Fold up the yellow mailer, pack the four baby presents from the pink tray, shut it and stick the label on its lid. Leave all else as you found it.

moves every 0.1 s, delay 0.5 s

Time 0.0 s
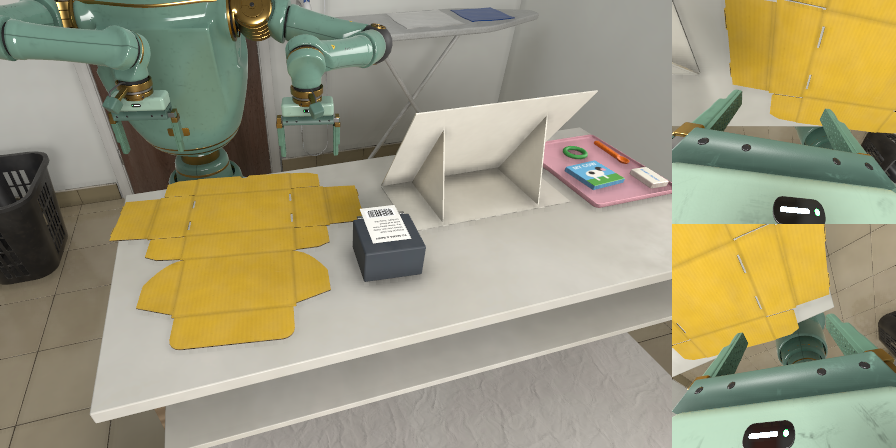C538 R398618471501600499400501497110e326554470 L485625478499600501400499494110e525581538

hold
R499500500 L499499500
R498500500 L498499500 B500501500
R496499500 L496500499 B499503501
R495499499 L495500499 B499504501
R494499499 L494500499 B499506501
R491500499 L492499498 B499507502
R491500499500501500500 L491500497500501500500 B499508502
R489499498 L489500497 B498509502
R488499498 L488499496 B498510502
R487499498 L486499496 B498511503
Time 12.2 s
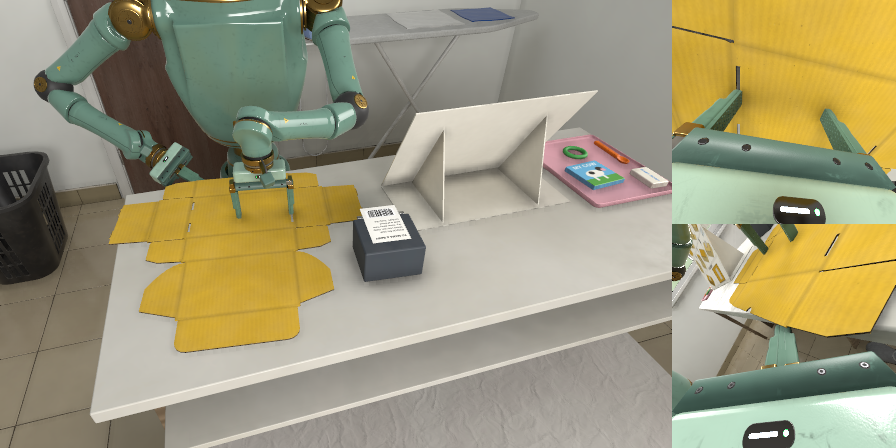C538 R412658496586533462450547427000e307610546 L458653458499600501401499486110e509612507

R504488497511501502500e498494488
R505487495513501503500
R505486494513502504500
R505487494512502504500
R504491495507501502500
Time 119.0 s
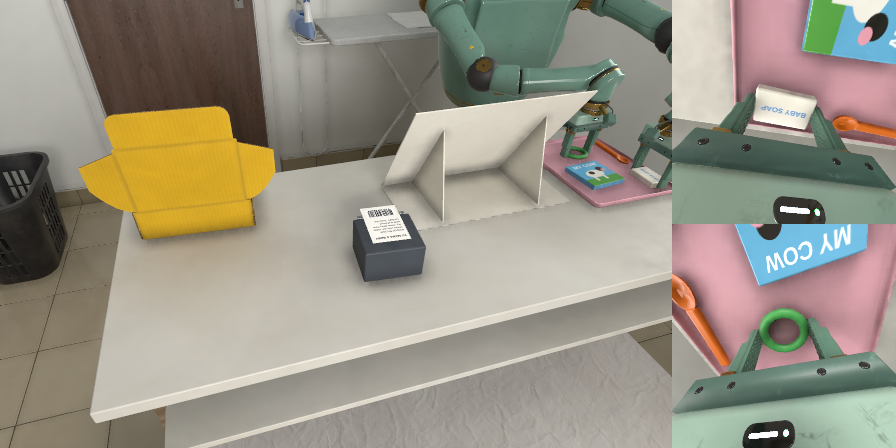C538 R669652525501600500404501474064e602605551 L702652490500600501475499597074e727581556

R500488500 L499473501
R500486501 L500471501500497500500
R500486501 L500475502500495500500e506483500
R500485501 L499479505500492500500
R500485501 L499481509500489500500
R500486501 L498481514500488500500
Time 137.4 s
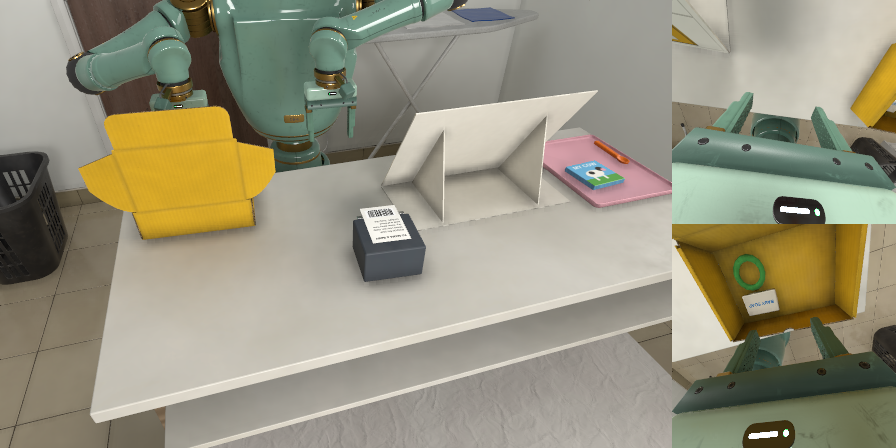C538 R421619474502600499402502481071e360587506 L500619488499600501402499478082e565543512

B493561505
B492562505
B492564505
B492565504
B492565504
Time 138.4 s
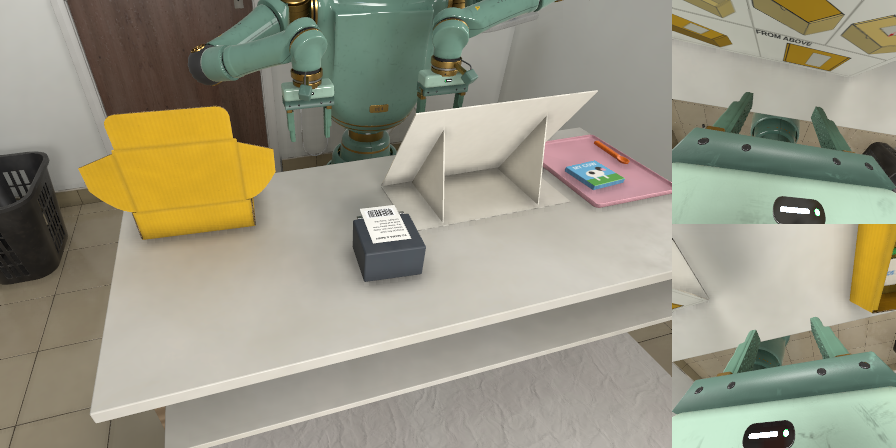C538 R492619490502600499403502478071e434587522 L571619507499600500403499475082e638543535

B492563505
B493562504
B493560504
B493558505
B493556504
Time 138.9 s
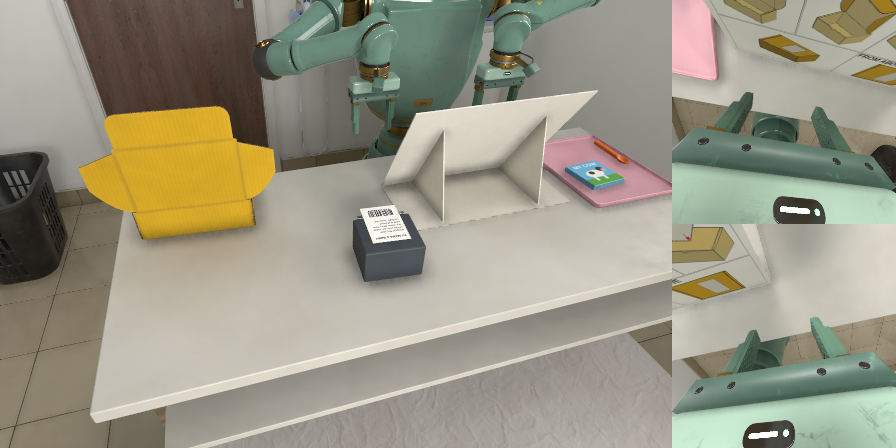C538 R526619499502600499403502476071e463587528 L604619517499600500404499473082e668543545

B493554504
B493552504
B494549504
B495546503
B495543503
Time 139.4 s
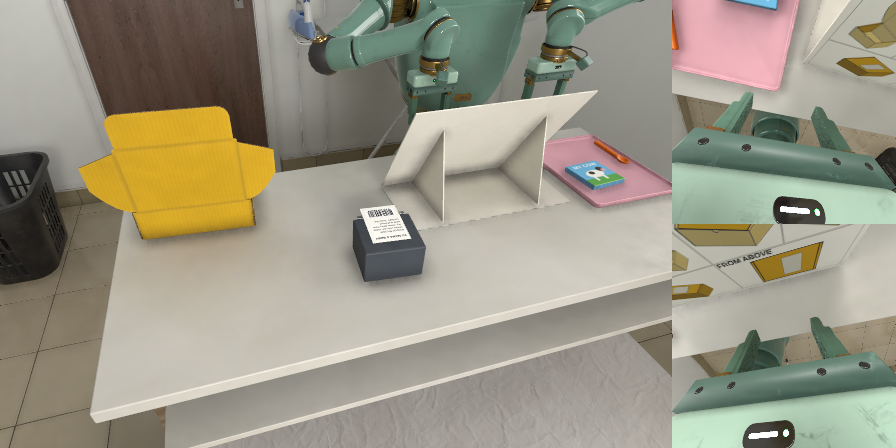C538 R563619510502600499403502474071e504587539 L642619529499600500404499471082e708543559

B495540503
B495537503
B496534503
B497530502
B497526502
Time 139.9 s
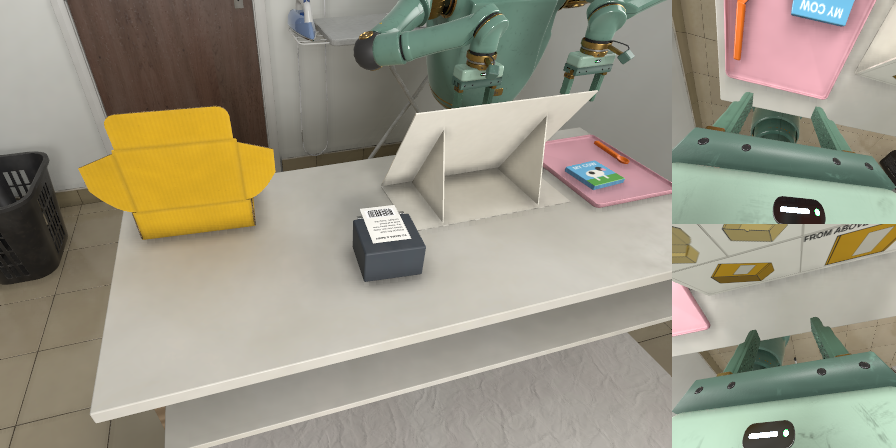C538 R591619518502600499404502473071e530587546 L670619539499600500405499470082e734543569

B497523502
B497519501
B498514501
B499510501
B499507500
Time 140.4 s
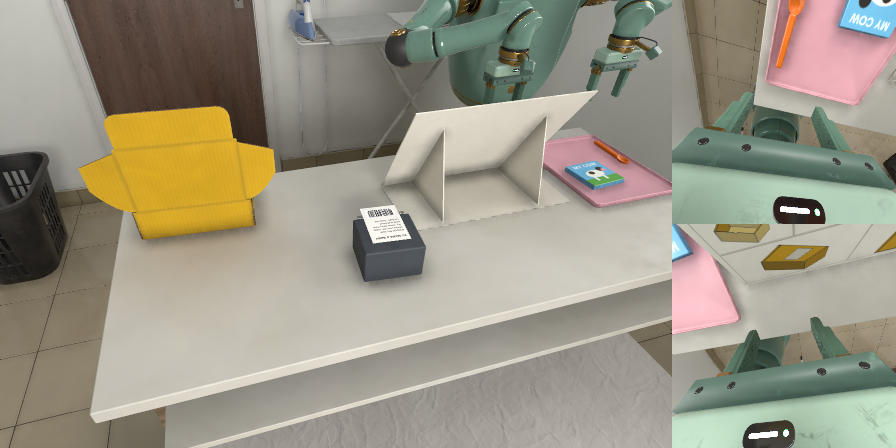C538 R611619524502600499404502472071e548587551 L689619545499600500405499469082e752543576

hold
hold
hold
hold
hold
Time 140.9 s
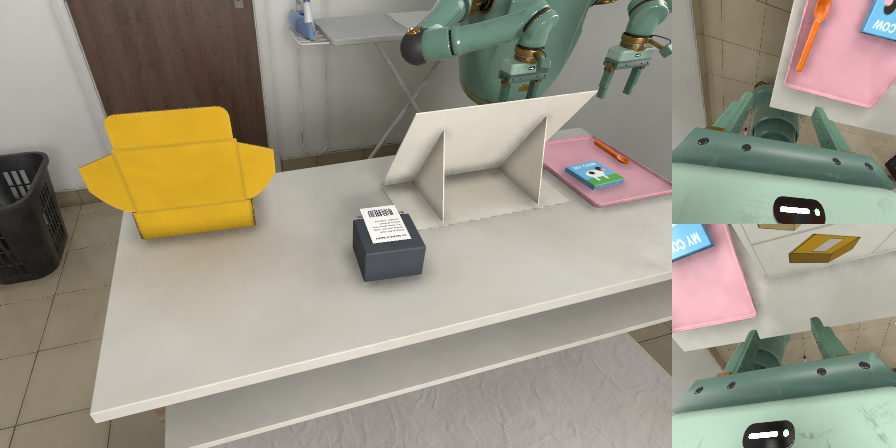C538 R619619527502600499404502471071e556587553 L697619549499600500405499468082e759543579

R514500501500500500539 L502504497500500500494
R527501501 L504509492500501500500
R534502498 L505512490500501500494
R535503496 L504512489500501500500
R537504493e536507485 L503513488499502500494
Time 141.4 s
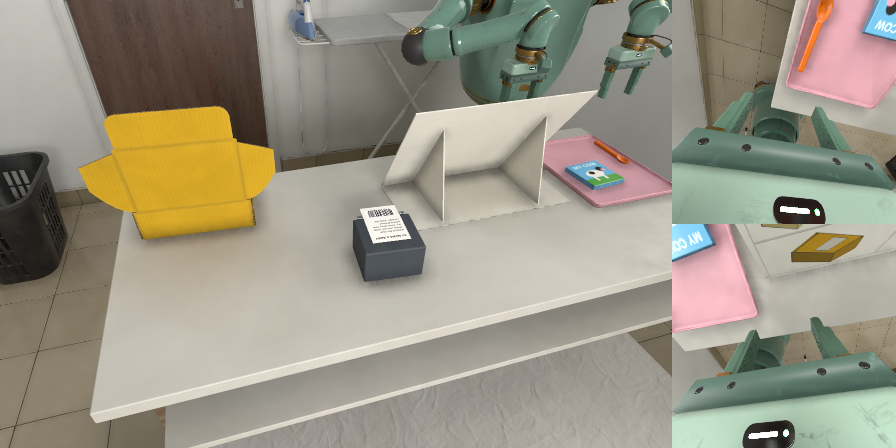C538 R619619527502600499404502471071e556587553 L697619549499600500405499468082e759543579

R539505491500499500500e540509487 L502514488499502500500
R539507487 L502515487500502500494
R537508482499499500500 L501516486
R534511475 L499516486499501500494
R531513468499499499500e542515499 L498515486499501500500
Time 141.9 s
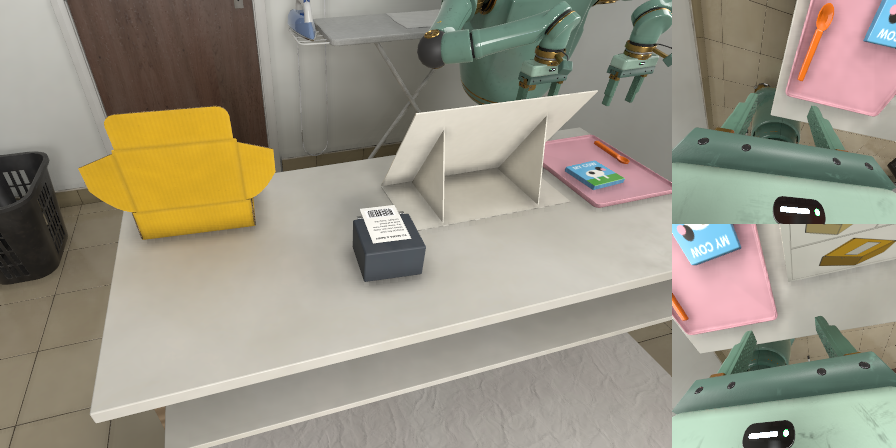C538 R635621526502600500404501471109e571588545 L699625544499600501405499470064e759549577

R526516466499498499500e542517503 L495515486500501500494
R522518467 L493514486499501500500
R518519471 L492512488499501500494
R515521476498499500500 L493510490
R512521480 L493509490500501501494
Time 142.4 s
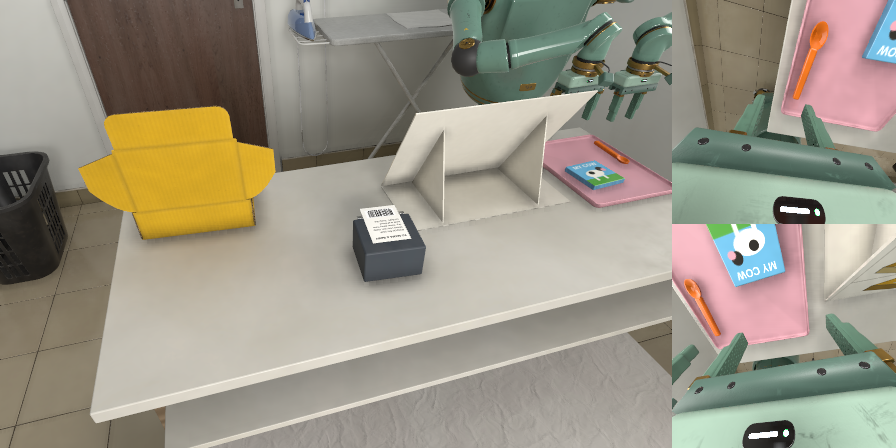C538 R656626515501600500405501470110e595593541 L700634536499600501404499473052e756556574

R510519483 L493508491
R505511489 L496504495499500500494
R501503496 L498501500
L499499501499500500494
hold
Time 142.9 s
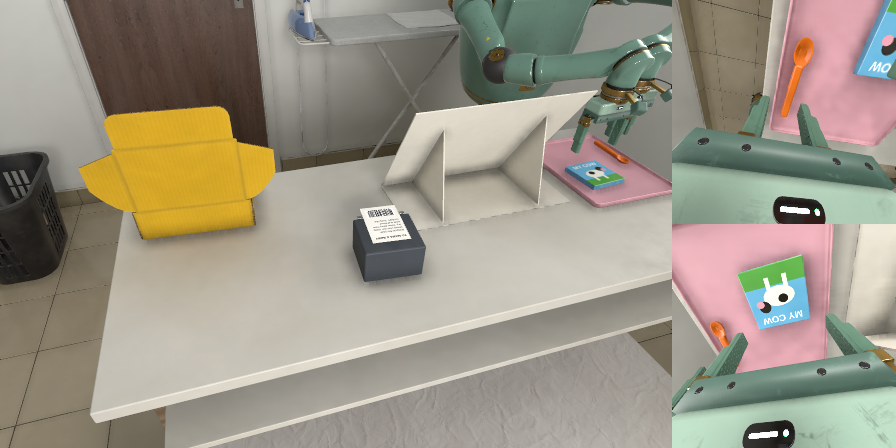C538 R667636499501600501405501468110e614596544 L696641529499600501403499475034e749563570

hold
hold
R500505500 L500505501
R500512500 L500511500
R500518500 L499514500500500500503
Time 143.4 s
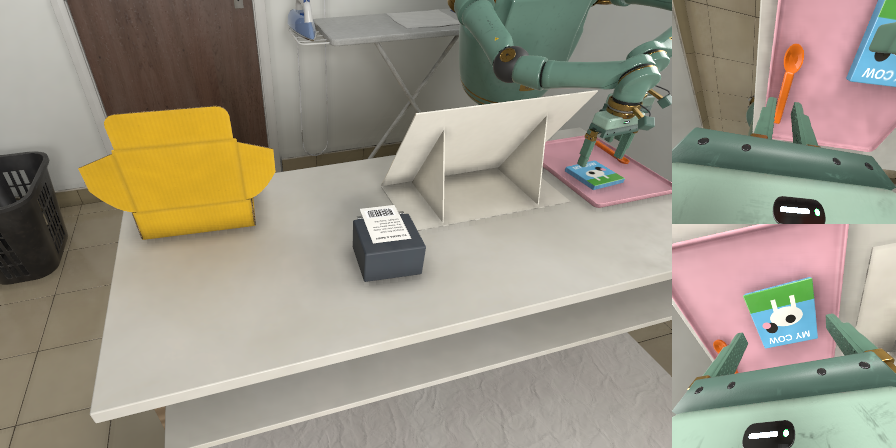C538 R669641495501600499405501468110e617596544 L695643527499600500403499475022e748564569

R499520500 L499515500
R499518500 L500515500
R499514500 L501512500500500500496
R499508500 L501506500
R500502500 L500501500
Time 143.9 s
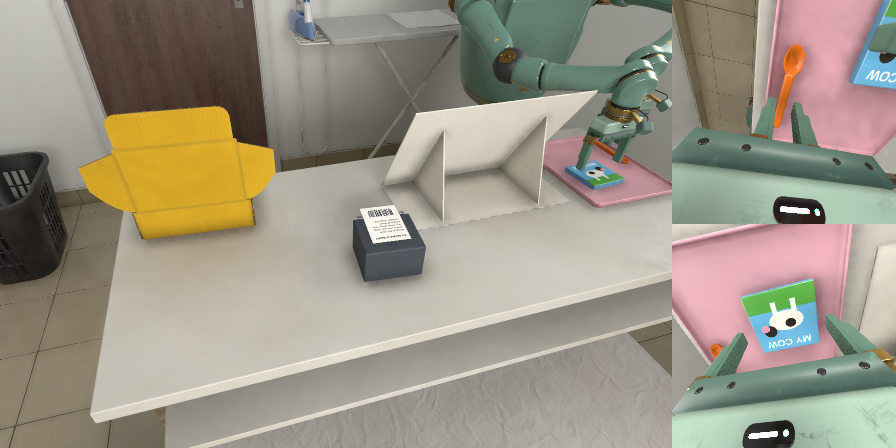C538 R669644495501600499405501468110e617597545 L695646527499600500403499475022e747566569

hold
hold
hold
hold
R500499501500500500494 L500499501500500500494
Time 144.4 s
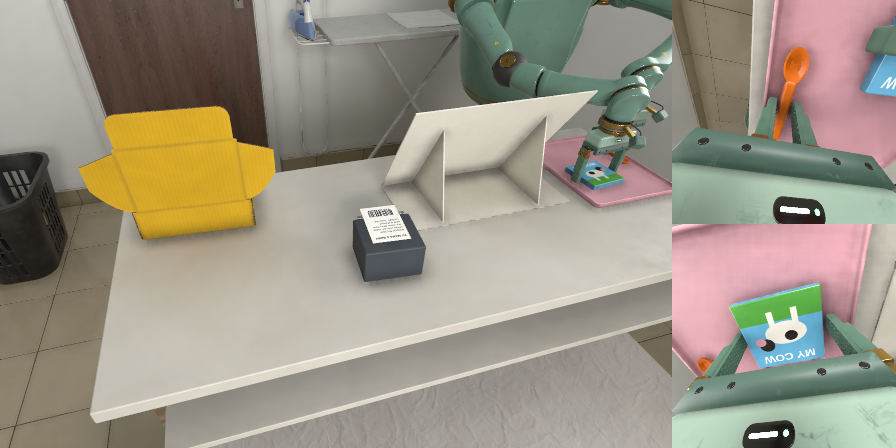C538 R668652495501600499405501468110e618600546 L695652526499600500403499475021e746570569

hold
R500499500500500500494
hold
R499500500500500500494
hold
R500500501500500500494 L499500500500500500494
hold
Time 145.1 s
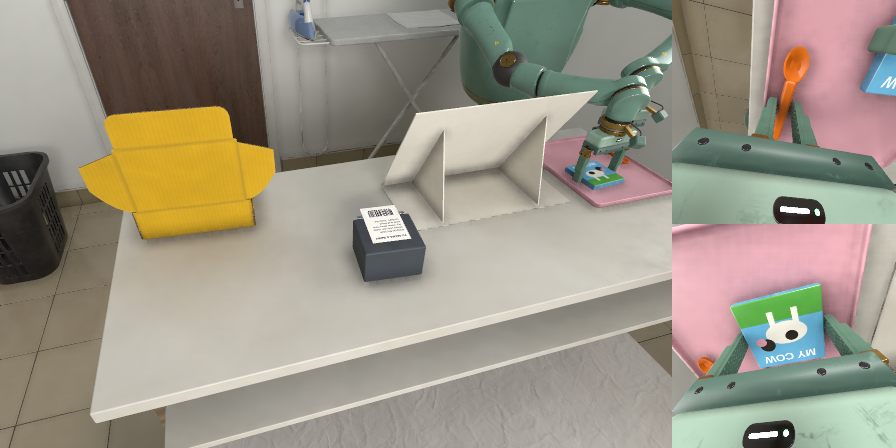C538 R668652495501600499405501468100e618600546 L695652527499600500403499475021e746570569

hold
hold
L500500501500500500495
hold
hold
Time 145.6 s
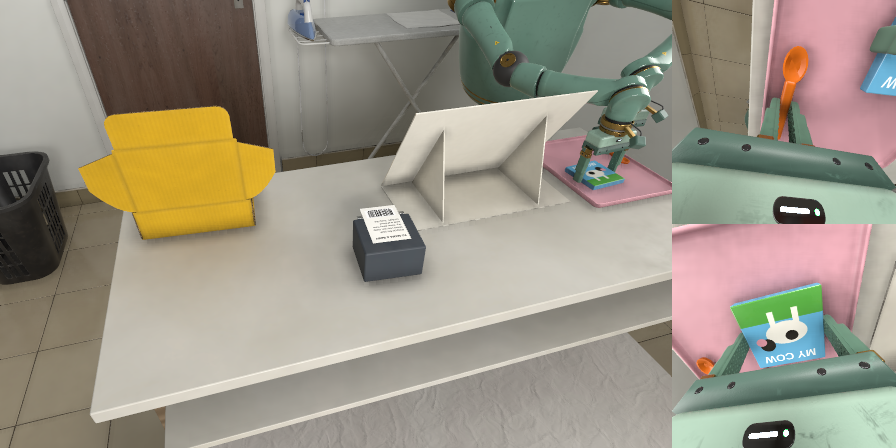C538 R668652495501600499405501468099e618600546 L695652526499600500403499475013e746570569

R500487501 L500489500
R499475502 L501477501
R499468505500501500500 L502471502
R499465509 L503470505
R498463517500502500500 L510469509
R497464526 L517467513
R499468532501502500500e478486491 L524469517
R500472535501503500500e477478489 L528472520
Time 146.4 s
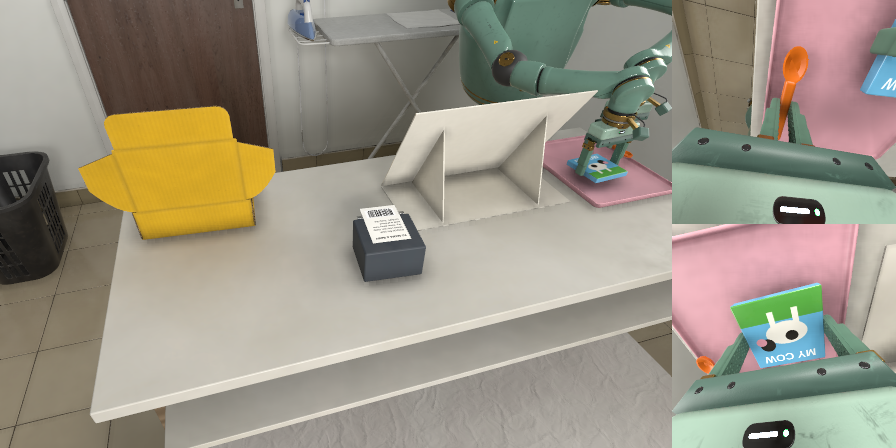C538 R668643496501600499405501468099e616598545 L695644527499600500403499475013e748565570

R500478538502504500500 L528478521
R501482541502503501500 L525482522
R502486541501503501500 L523485522
R502489540501503500500 L522488522
R501493537e494493498 L521491521
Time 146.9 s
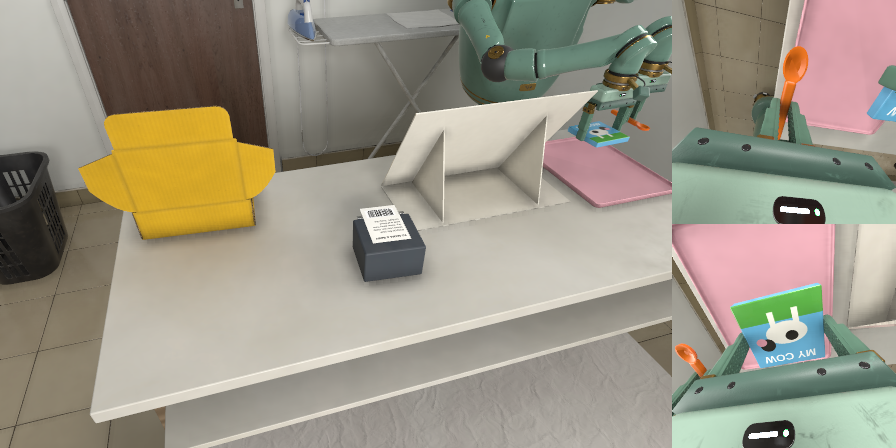C538 R668626510502600498404501472099e605592541 L705628534499600499403498475013e760553577

R500495532501502500500e497496499 L518494519
R500498520e499496499 L511497512
hold
R500500501501500500500
hold
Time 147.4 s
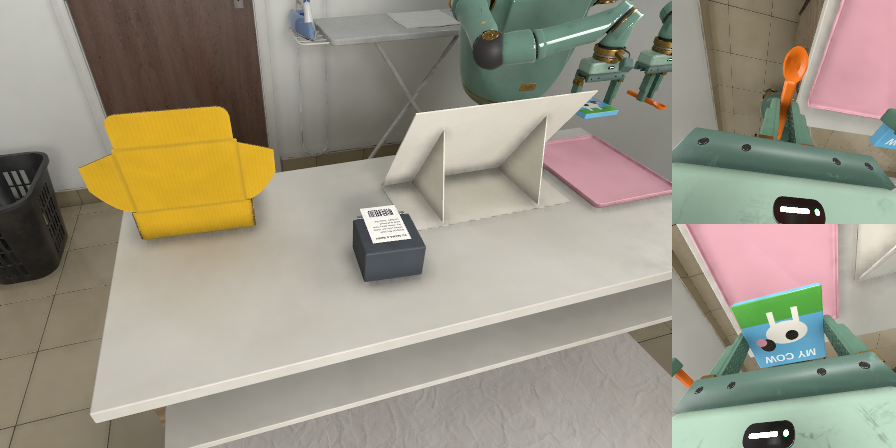C538 R668619531502600498403501477099e599585538 L718620546498600500403498475013e773548589

L500499501
B500498500
B500494500
B500490500
B500486499
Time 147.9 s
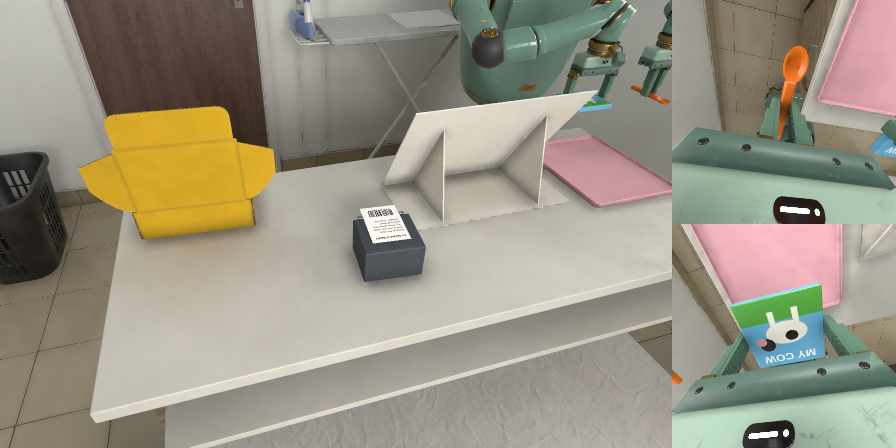C538 R668619536501600499402501478099e599584538 L721619549499600500403499475013e776548592

B500482499
B500477499
B500473499
B500470499
B500466499
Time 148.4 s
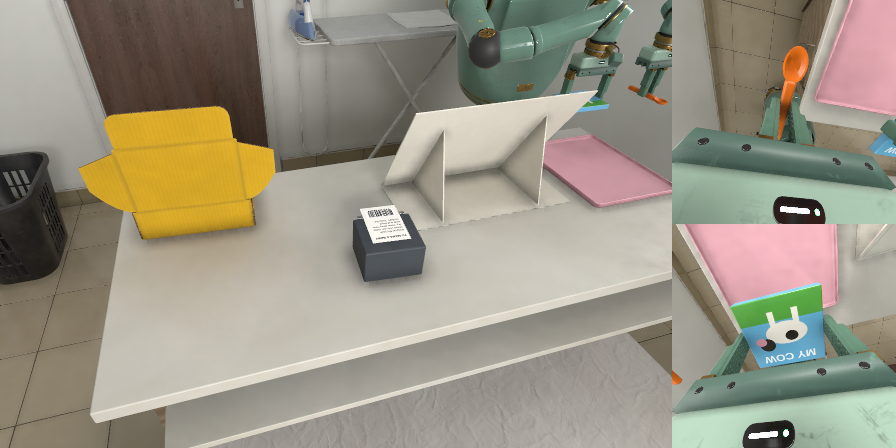C538 R665619535501600499402501478099e596584538 L717619548499600500403499475013e773548592

B501462499
B501459499
R499499500 B500455498
B500452498
B500449498
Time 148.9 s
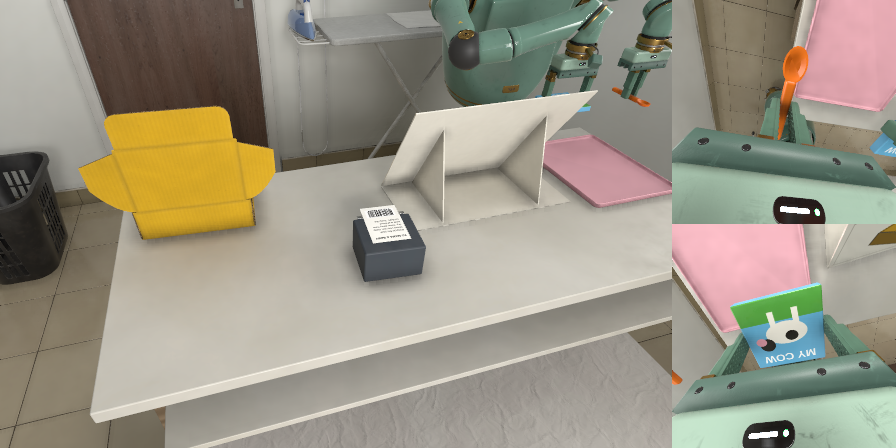C538 R649619532501600499402501479099e579584534 L701619544499600500403499476013e756548587

B500446498
B500444498
B500441498
B500439498
B501437498
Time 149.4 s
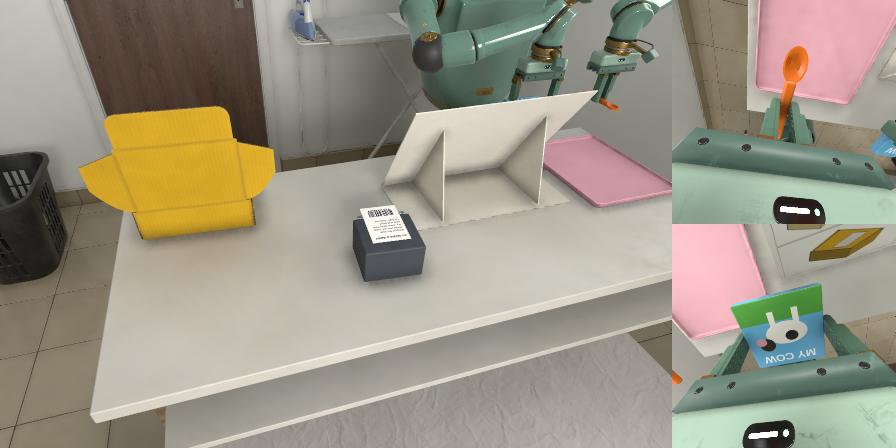C538 R626619526501600499402501479099e559584530 L678619539499600500403499476013e737548582

B501435498
B500434497
B500433497
B500432498
B500431498
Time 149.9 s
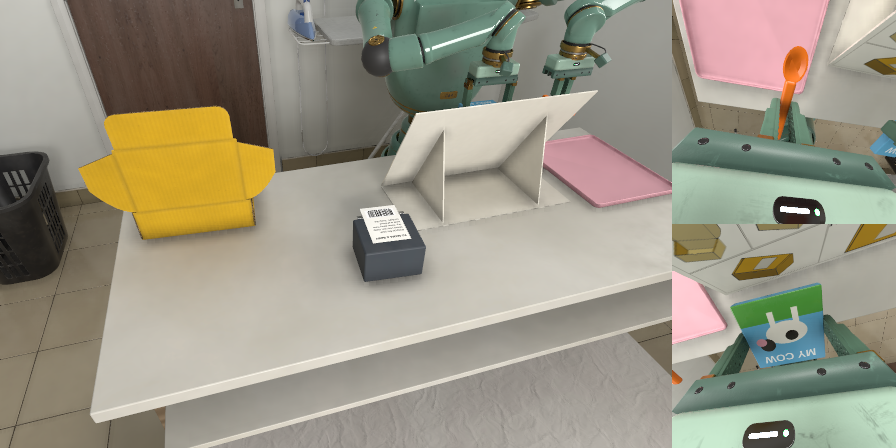C538 R593619519501600499402501480099e527584523 L646619531499600500403499477013e705548574

B500430497
B500430497
B500430498
B501430498
B501431497
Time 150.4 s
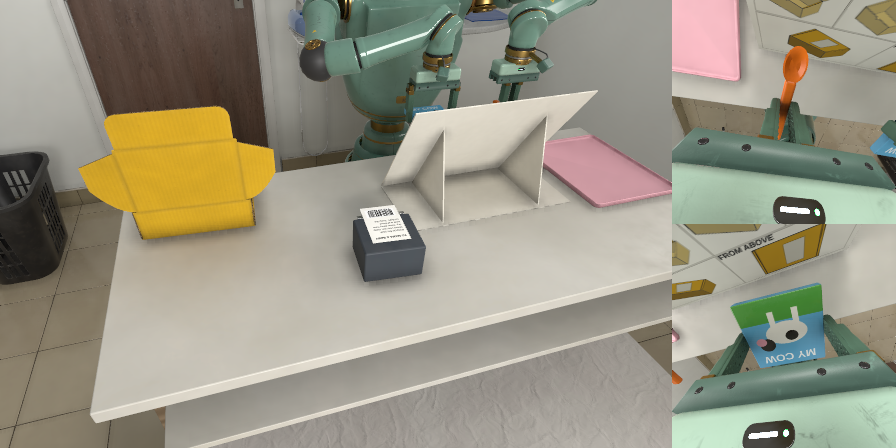C538 R552619510501600499402501481099e482584514 L604619522499600500402499478013e661548563

B500432497
B500432498
B500434498
B500436498
B500437498
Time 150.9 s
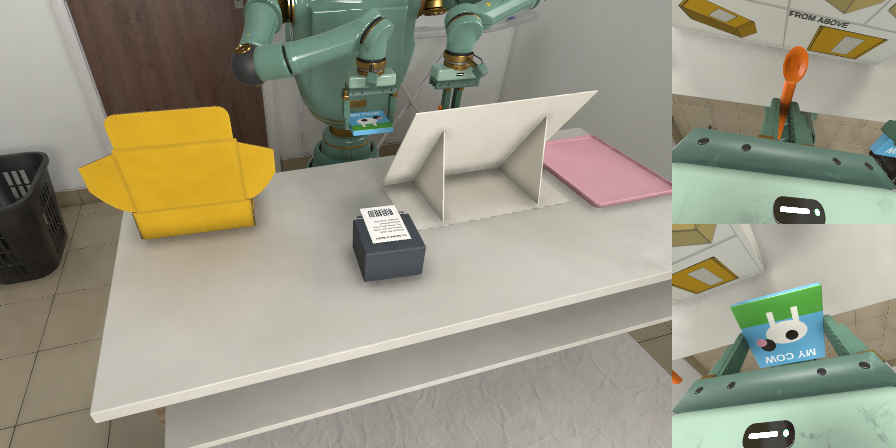C538 R512619502501600499402501482099e443584507 L565619513499600500402499479013e622548554

B501439498
B501441497
B500444498
B500447498
B500450498
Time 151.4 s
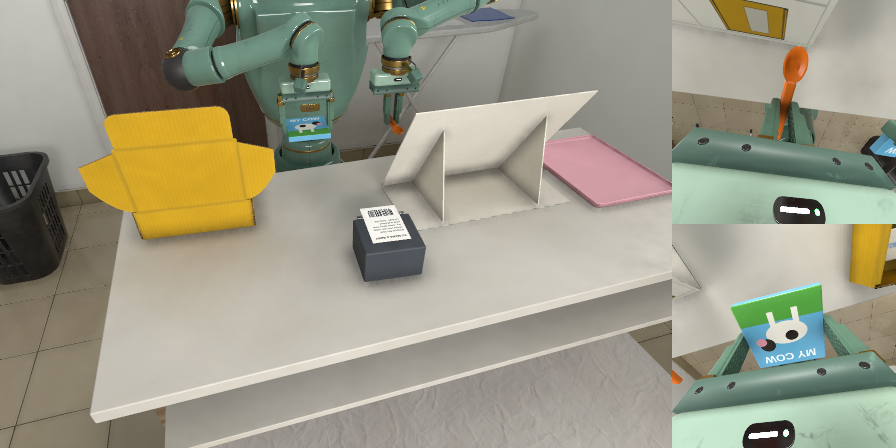C538 R476619495501600499401501483099e406584501 L528619506499600500402499480013e586548547

B500452498
B500455498
B500459499
B500463499
B500466499
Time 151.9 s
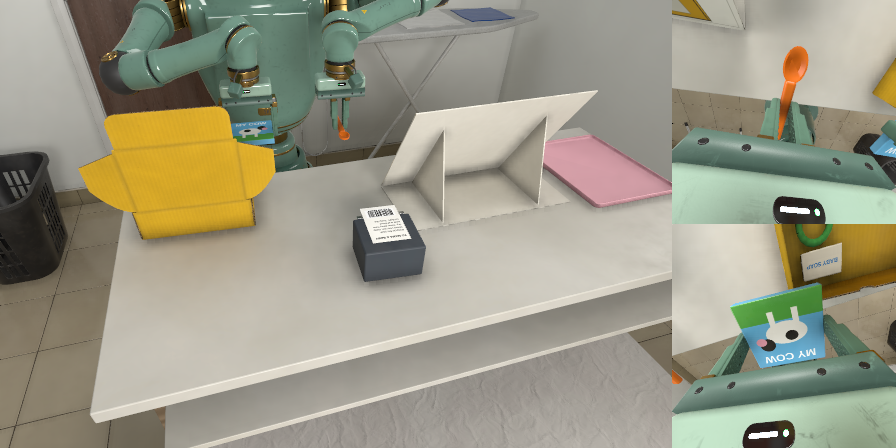C538 R444619490501600499401501484099e375584496 L497619499499600500402499481013e555548540

B500470499
B500474499
B501478499
B501482499
B500486500
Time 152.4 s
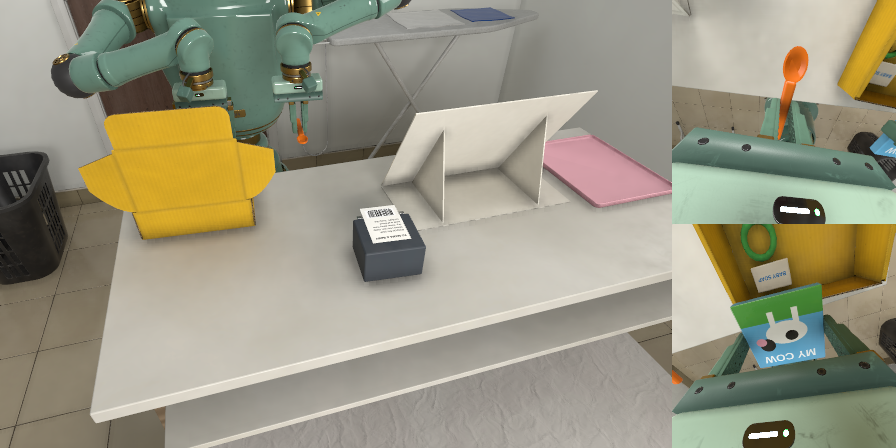C538 R424619486501600499401501484099e356584493 L477619496499600500402499481013e536548536

B500490500
B500495500
hold
hold
hold
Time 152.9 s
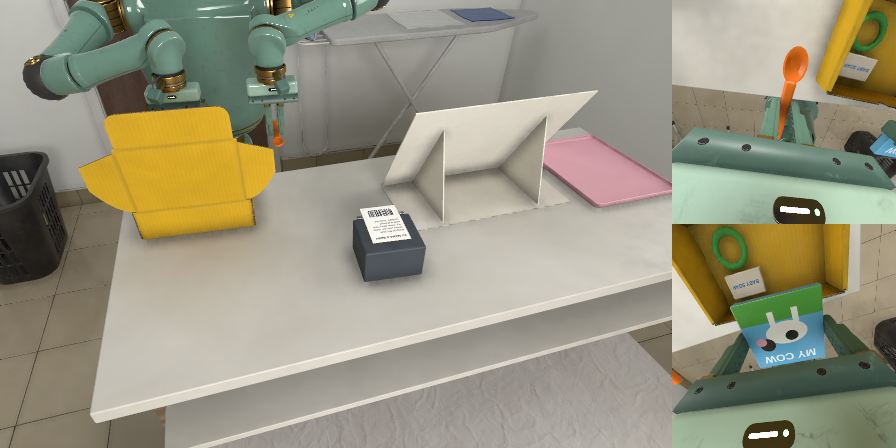C538 R411619484501600499401501485099e342584490 L464619493499600500402499481013e522548533

hold
hold
hold
R500500490
R501501479
